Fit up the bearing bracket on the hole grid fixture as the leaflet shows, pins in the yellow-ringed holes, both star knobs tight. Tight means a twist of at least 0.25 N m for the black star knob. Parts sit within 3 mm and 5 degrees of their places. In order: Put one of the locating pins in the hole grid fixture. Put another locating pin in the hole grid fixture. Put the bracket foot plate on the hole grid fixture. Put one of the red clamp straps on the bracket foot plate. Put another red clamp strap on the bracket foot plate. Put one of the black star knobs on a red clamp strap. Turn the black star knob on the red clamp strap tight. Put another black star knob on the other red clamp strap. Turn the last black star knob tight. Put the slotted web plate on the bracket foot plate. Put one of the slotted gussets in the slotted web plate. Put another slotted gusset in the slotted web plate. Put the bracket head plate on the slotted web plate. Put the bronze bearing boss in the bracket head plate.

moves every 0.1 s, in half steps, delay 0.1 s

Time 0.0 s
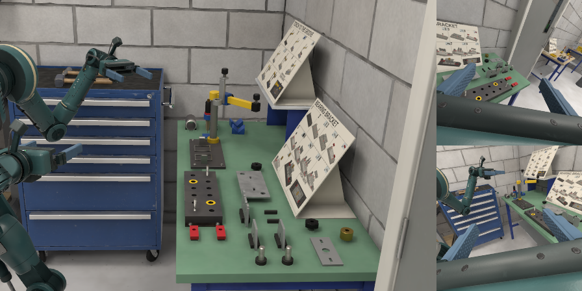C521 R413609516528507596596491473110e342656469 L438601645574513435435492424110e356655671

hold
B502501503
B506505510
B512510519
B517516529
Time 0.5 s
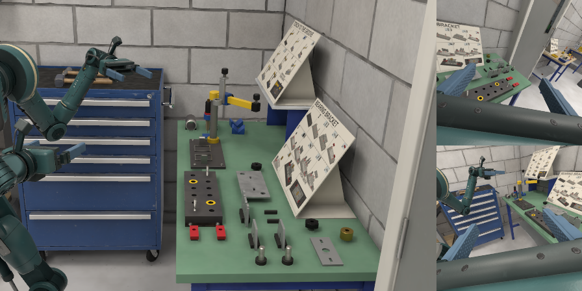C521 R415609518526507596596491475110e345656470 L438600648576513436436492423110e356655672

B523521539
B528525548
B532529555
B535532561
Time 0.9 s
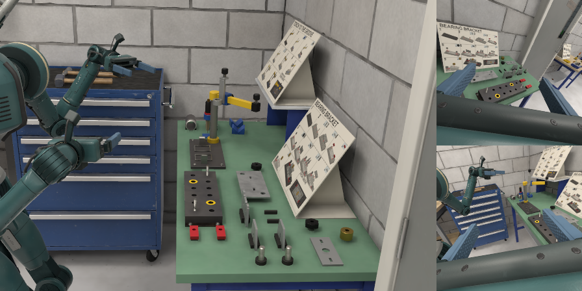C521 R433609537514507599599491487110e366656479 L440601669583513446446492416110e355655682

B538536567
B541538571
B542540574
B543540575
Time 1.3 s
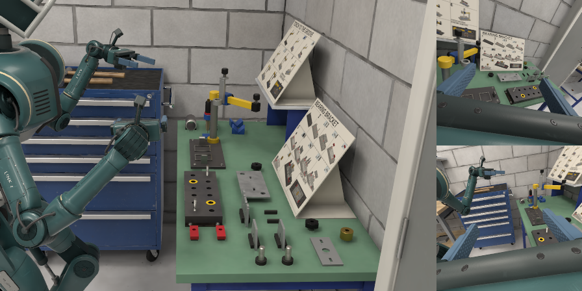C521 R454609568496507600599491504110e401656502 L437601699591513461462492408110e351655698

B543541575
B542540574
B540539572
B538536568
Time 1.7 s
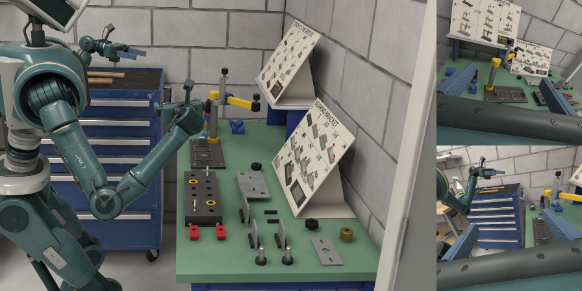C521 R474609618472507596595491529110e436656536 L425601740598513485486492401110e343655716

B536533563
B533530556
B529526549
B524521541
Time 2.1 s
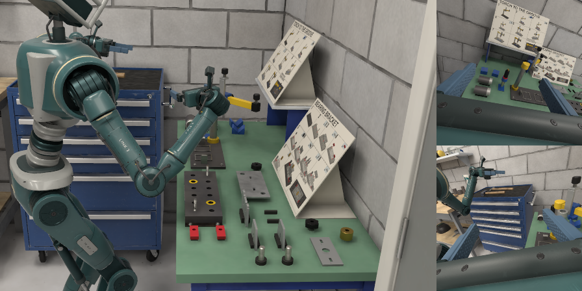C521 R480609656455507589588491546110e458656570 L410601767599513503504492400110e333655729

B518516532
B513511522
B507506512
hold
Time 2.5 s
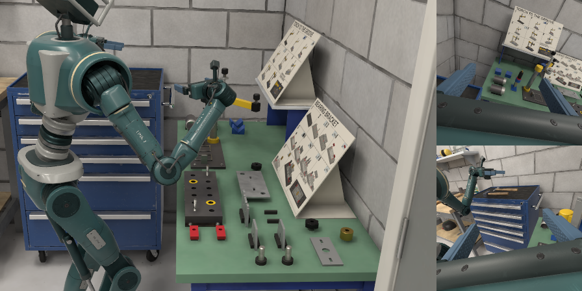C521 R480609673448507585584491553110e467656589 L401601779599513511512492401110e326655735

hold
hold
hold
hold
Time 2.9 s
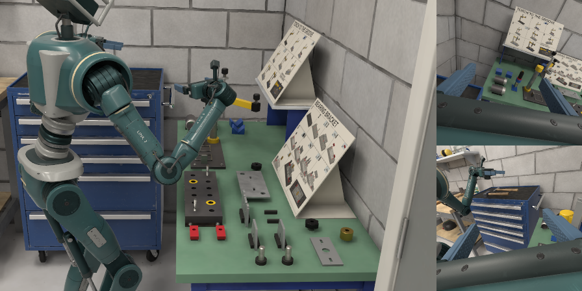C521 R480609674447507585584491553110e467656590 L400601779598513512513492401110e326655735

hold
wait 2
R500502503497500500500
R503504506494500500500
R506508511492500500500e518484490
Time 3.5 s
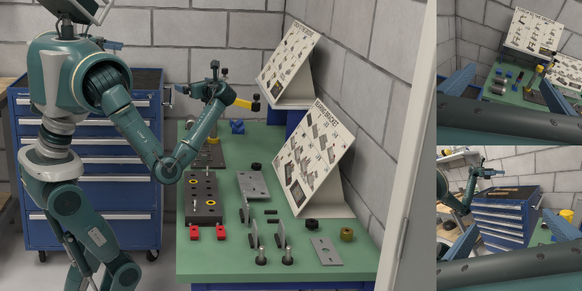C521 R480609674447508585584491553110e468656590 L400601779598513512513492401110e326655735

R508512515486500500500e525476482
R512516517482502499500e529468478
R516522518477504501500e533462476
R523530519475508501500e536456471
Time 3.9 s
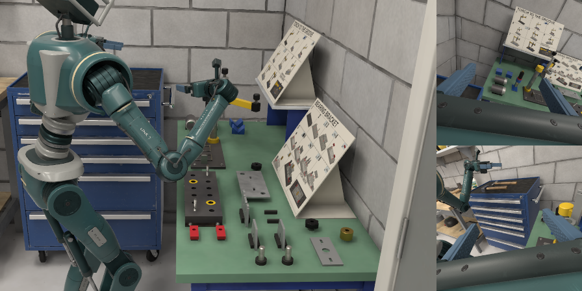C521 R482612677448516584584496554110e473652587 L400601779598513512513492401110e326655735

R532538516469512501500e537448466
R543546507465514500500e537438461
R555556497463520498500e534432455
R569562485462526500500e528428450
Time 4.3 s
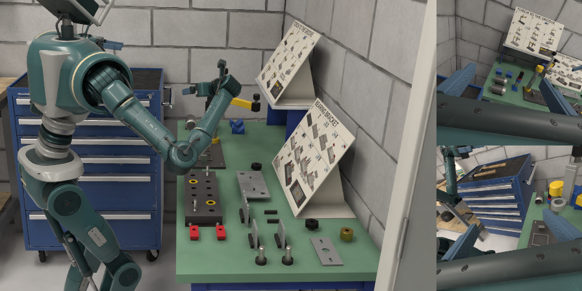C521 R488620680454534582588508547110e480641581 L400601779598513512513492401110e326655736

R582566468460532501500e521422446
R596568448460538498500e512418440
R609568424460544498500e504416438
R619566400463550498500e494418437
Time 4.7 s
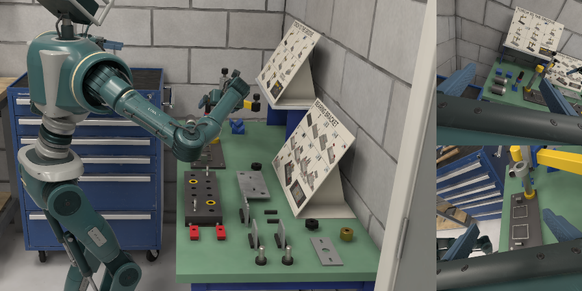C521 R505634674472557577596518521110e485624569 L400601779598513512513492401110e326655736

R622560373465556497500e481420433
R621552345467560497500e471428434
R615544322470562497500e461430433
R602538304474562498500e453438436
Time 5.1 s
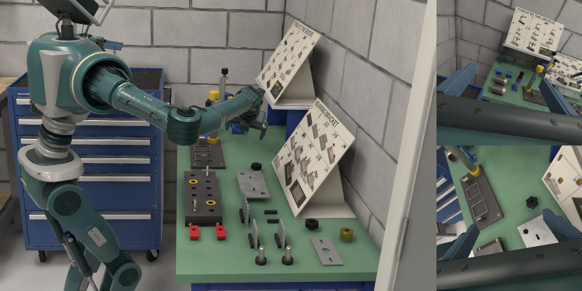C521 R532647648502576565596517477110e482608555 L400601779598513512513492401110e326655735

R585532289479564496500e443450438
R563528282481564496500e439454442
R540526279483562498500e436464448 Le501500501
R520522286487558499500e435474452
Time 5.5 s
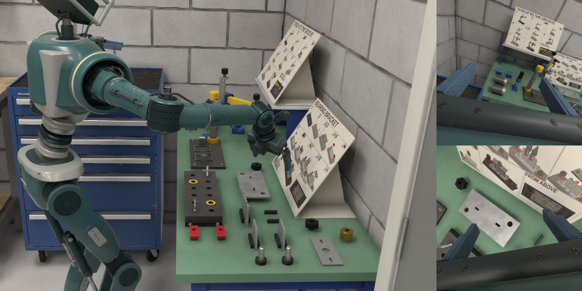C521 R550654604529585544574509434110e470596542 L400601779598513512513492401110e326655735

R501522298491554497500e435486458
R481526312491550497500e435488464
R469524334493546499500e443494471
R463524355494540500500e446498476
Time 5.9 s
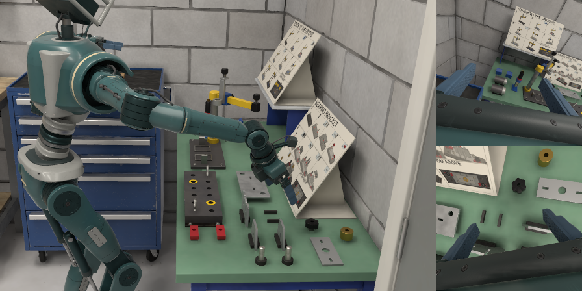C521 R552658565543587525546503411110e456592533 L400601779598513512513492401110e326655736

R460524380497534500500e457502482
R463520405497528500500e461502486
R470516430499520501500e470500491
R479512455499512501500e483500495
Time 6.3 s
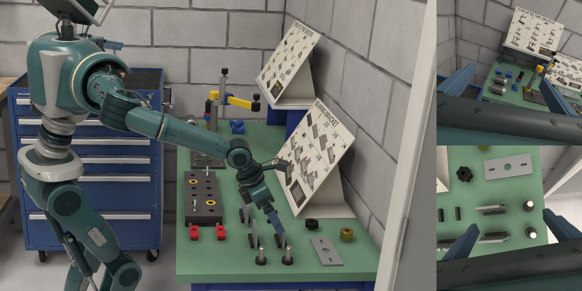C521 R543664534548587508517500401110e446592529 L400601779598513512513492401110e326655736

R487508476499506501500e491500497
Re496500499
hold
hold
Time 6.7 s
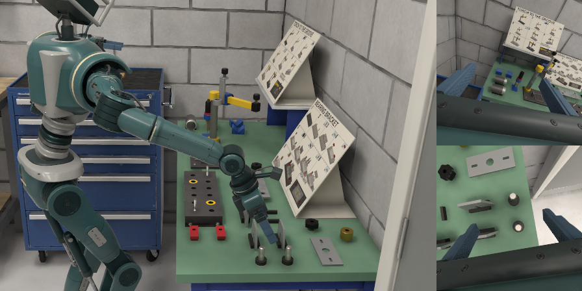C521 R540666527548587505511500401110e444592528 L400601779598513512513492401110e326655736

hold
R498508496500502500460
R494516492500502500460
R493520490500502500460
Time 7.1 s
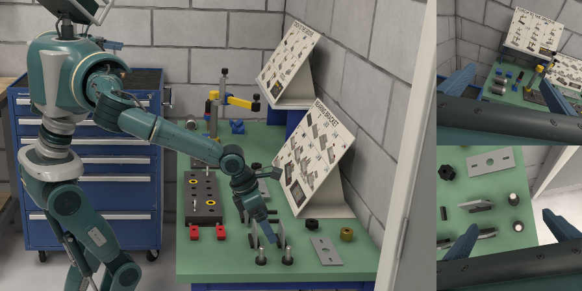C521 R540666527548588505510500401105e444592528 L400601779598513512513492401110e326655735

R493518490501502499460
R493520493501502499460
R494520495500504500462
R496522496
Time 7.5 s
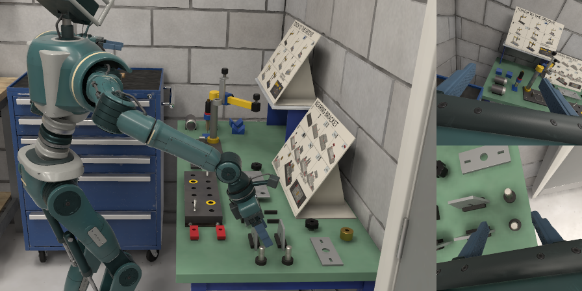C521 R539671525549587505509501400069e444592528 L400601779598513512513492401110e326655736

R497522494500502500500
R497522494
R499522499
R500522500
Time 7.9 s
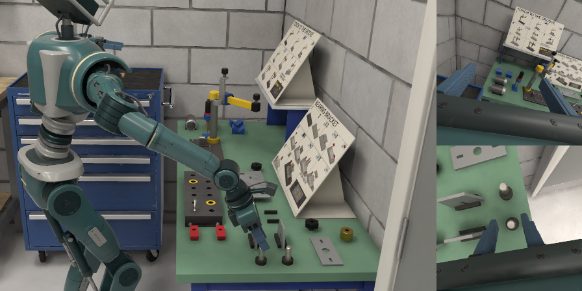C521 R538675524549587504507501400040e445593528 L400601779598513512513492401110e326655736

R500522500
R499522499
R499520499
R500512500
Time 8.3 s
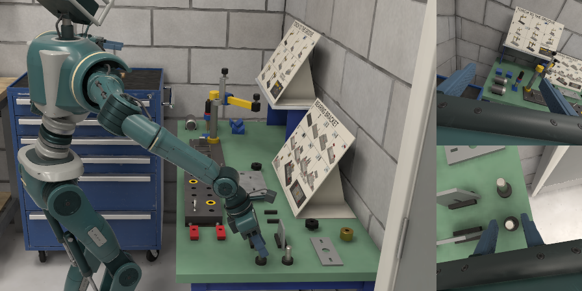C521 R538680524549587504507500400040e447594529 L400601779598513512513492401110e326655736

hold
R500500500
hold
R500500500500500500460
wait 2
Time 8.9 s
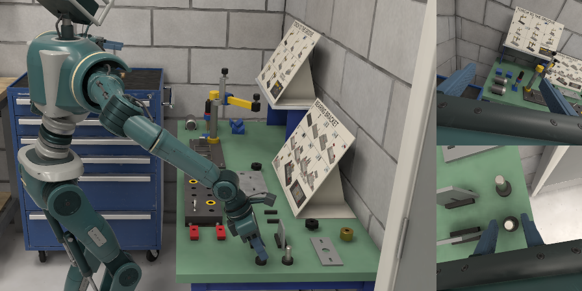C521 R538682524549587504507501400039e448595529 L400601779598513512513492401110e326655736

hold
hold
hold
R500496500
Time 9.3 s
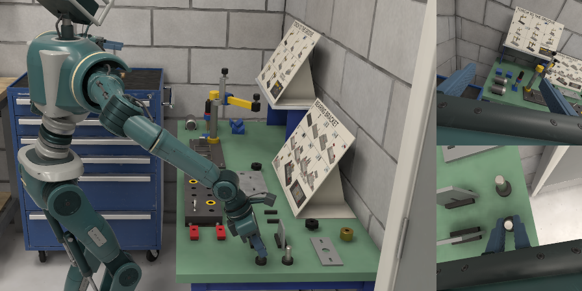C521 R538682524549587504507501400014e448595529 L400601779598513512513492401110e326655736

R500478500e486502495
R496458504500498500500
R478448532500488503500
R455448559497478506500
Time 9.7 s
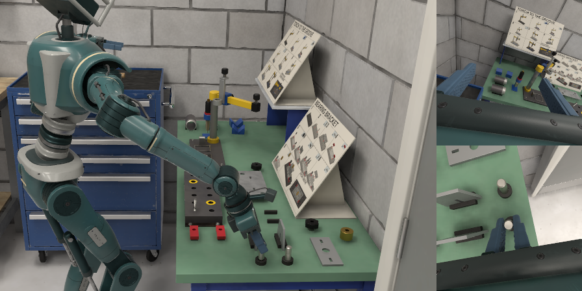C521 R538679524549587504507501400014e445594528 L400601779598513512513492401110e326656736

R439462583496472507500
R429480596497466509500e450478492
R428494603499462507500e459488494
R428498605499458507500e467486497
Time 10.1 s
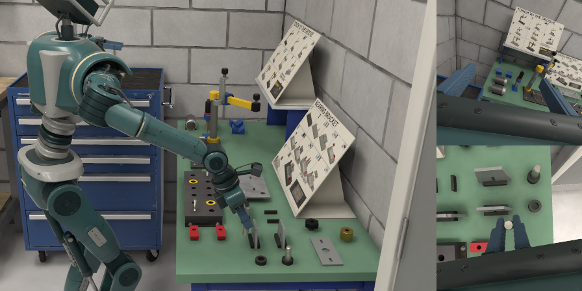C521 R526669540543590511527499404014e435588526 L400601779598513512513492401110e326655736

R430500607499456507500e479484499
R433500610500456506500e489490500
R437502611503454506500e497498500
R441502615504454504500e510500501
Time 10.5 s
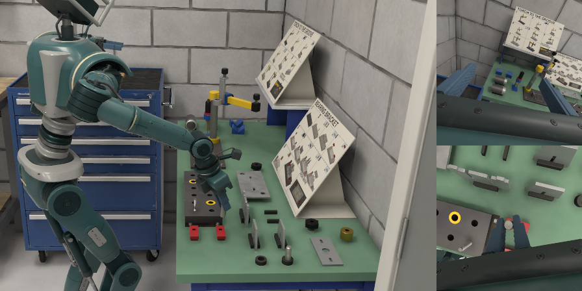C521 R511669562535591521555499416014e429585526 L400601779598513512513492401110e326656736

R447500618504454501500e524502504
R453498617504454501500e533510503
R458498620506456500500
R463498621507458498500
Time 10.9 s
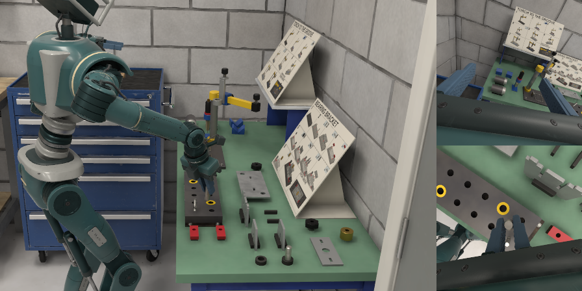C521 R499668587524591533580501440014e434586526 L400601779598513512513492401110e326655736

R467500620507460496500
R468502618507462496500
R471504610508468497500
R476506596507474496500
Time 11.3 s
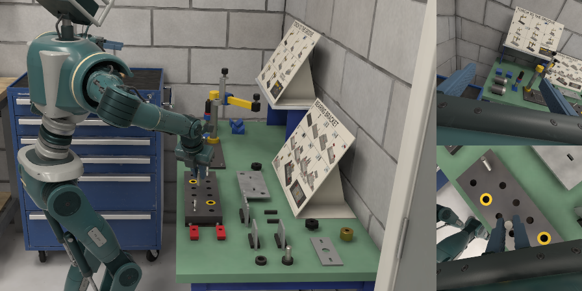C521 R492669613515589543594501466014e448590530 L400601779598513512513492401110e326656736

R482514571506482497500
R487518548504488498500
R494512524
R499504507501498499500
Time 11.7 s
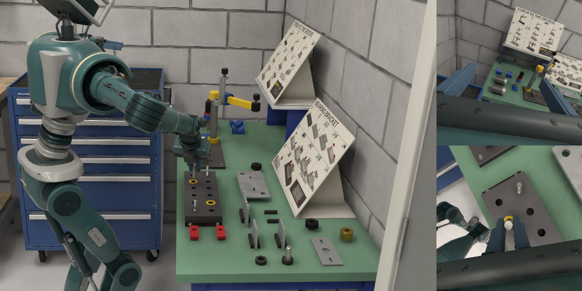C521 R488671629509587548598500480014e462594536 L400601779598513512513492401110e326656736

hold
hold
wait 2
R499502499
R496506496499500501500
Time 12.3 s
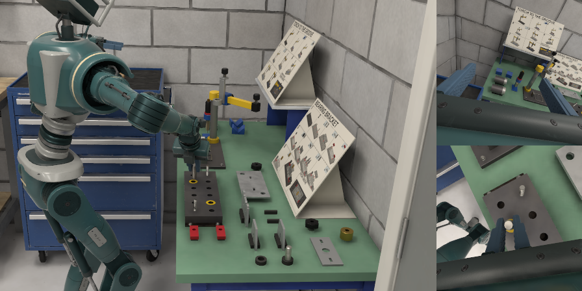C521 R487672630510587549598500481014e463595537 L400601779598513512513492401110e326656736

R496508496
R497510497499500501500
R499512499
R500512500
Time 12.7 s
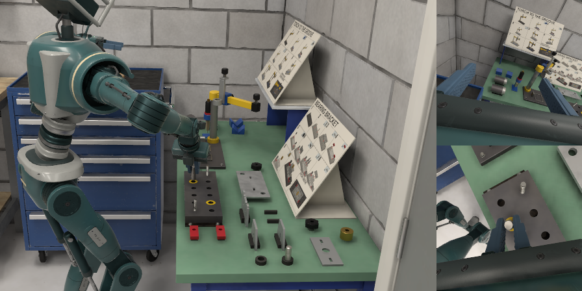C521 R487673629509587548598500481014e463595537 L400601779598513512513492401110e326656736

R500510500
R501510499
R500512500
R500512500
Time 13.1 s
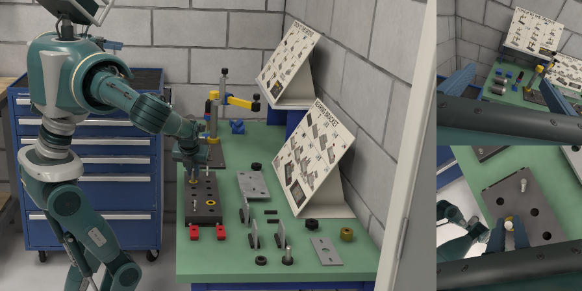C521 R487676629509587548598500481014e464595537 L400601779598513512513492401110e326656736

R500512500
R500512500
R500512500
R500510500
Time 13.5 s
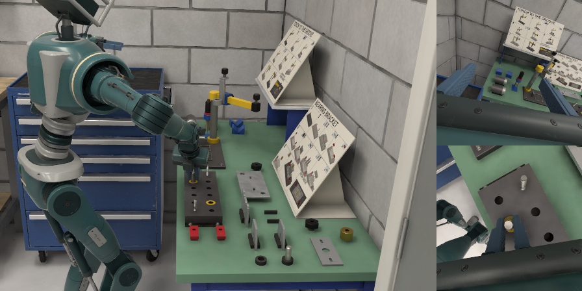C521 R487679629509587548598501481014e465596538 L400601779598513512513492401110e326656736

R500510500
hold
R500500500
hold
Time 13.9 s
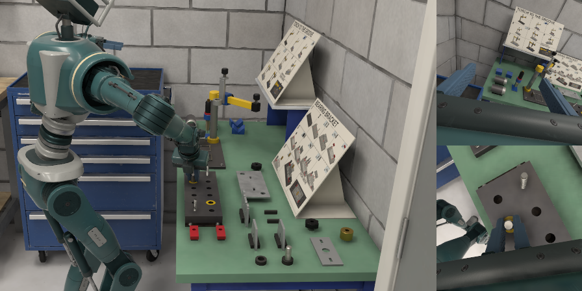C521 R487680629509587548598500481014e466596539 L400601779598513512513492401110e326656736

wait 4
R500500500500500500526
hold
hold
hold
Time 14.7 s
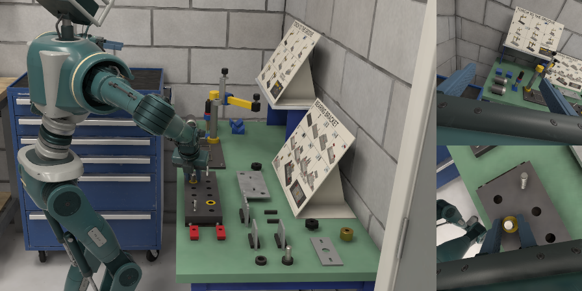C521 R487680629509587548598500481027e466596539 L400601779598513512513492401110e326656736

hold
hold
hold
R501486499
R501462499
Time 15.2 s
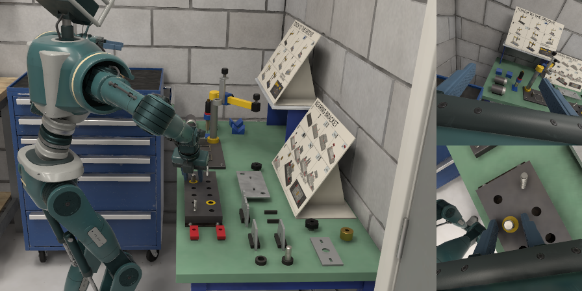C521 R487680629509587548598501481040e466596539 L400601779598513512513492401110e326656736

R515446478497508503500
R535444445493522504500
R554456416492532506500
R565474399490538507500
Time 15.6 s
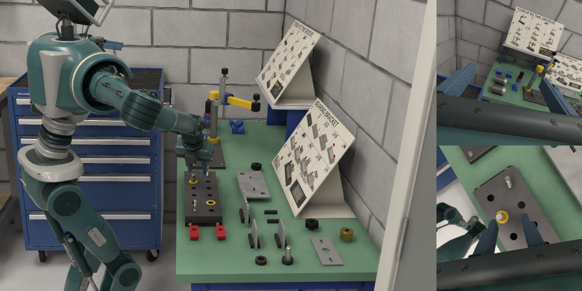C521 R492669621512589544596502471040e459593534 L400601779598513512513492401110e326656736

R570490393490542507500e454488482
R573498390490546505500e467492488
R573500390492550503500e473494491
R572500389492552503500e481494493
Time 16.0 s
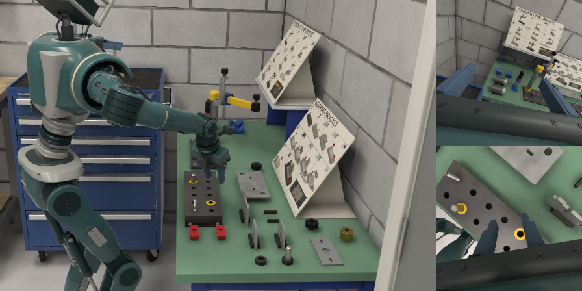C521 R507667598520592533581503442040e448589530 L400600779598513512513492401110e326656736

R572502389493552502500
R573500390493554499500
R572502389493554496500
R573500390496554493500e509506503
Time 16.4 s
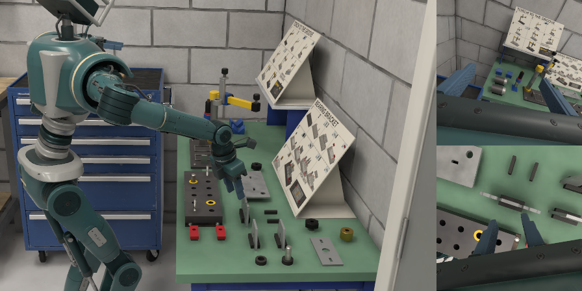C521 R523667575529594519553501415040e446588529 L400601779598513512513492401110e326656736

R573500390497552492500e513508504
R573500390498552490500e517510505
R573500390500550489500
R572504392501546487500
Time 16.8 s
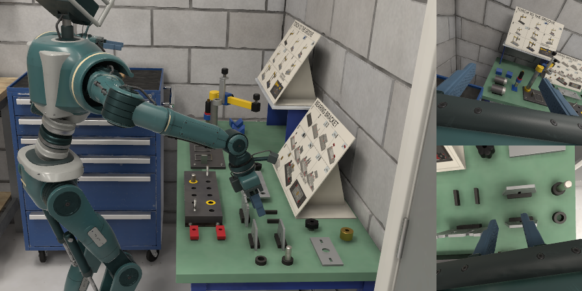C521 R538667551539592505516498401040e449589530 L400601779598513512513492401110e326656736

R566510398501540490500
R562514408501534490500
R549522428501526490500
R532530451500518492500
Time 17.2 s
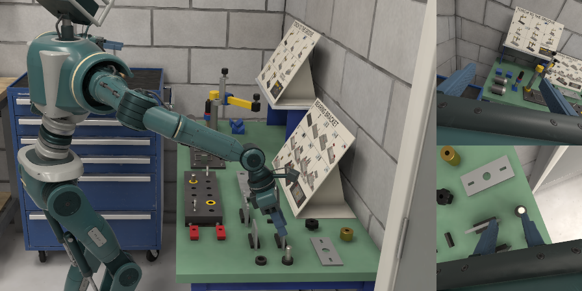C521 R551669532545589495490499400040e456592533 L400601779598513512513492401110e326656736

R518524475500510494500
R508512491
hold
hold
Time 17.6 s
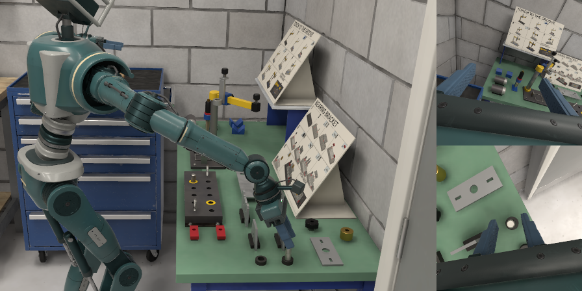C521 R555673525548588491481501402040e461594536 L400601779598513512513492401110e326656736

hold
hold
R499510501
R499522501
R499528501
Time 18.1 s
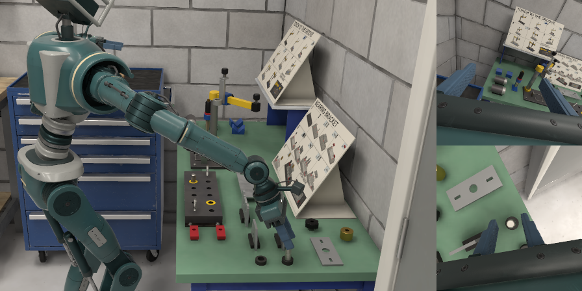C521 R555675525548587491482500402040e461594536 L400601779598513512513492401110e326656736

R500526500
R500526500
R500522500
R499514499
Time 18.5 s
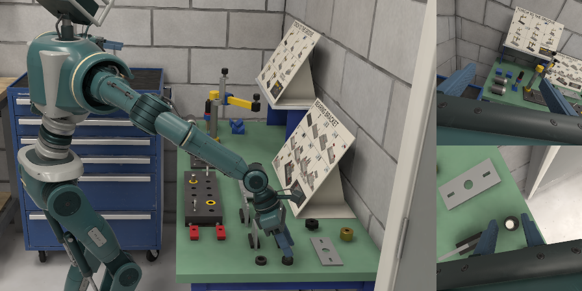C521 R555680525548587491482500402040e464595537 L400601779598513512513492401110e326656736

hold
hold
hold
R500500500500500500460
hold
